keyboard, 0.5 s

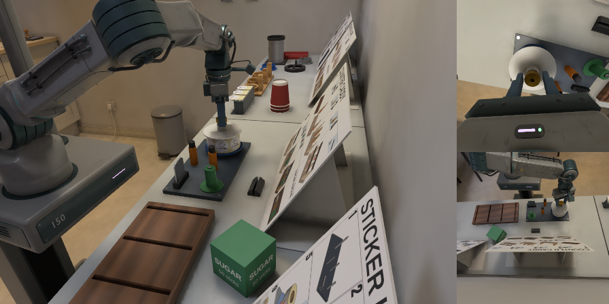R -42 359 858, -1 100 1, 2 1 -100, 40. Camera 1235, -3 48 88, 100 6 0

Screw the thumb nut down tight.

> x40
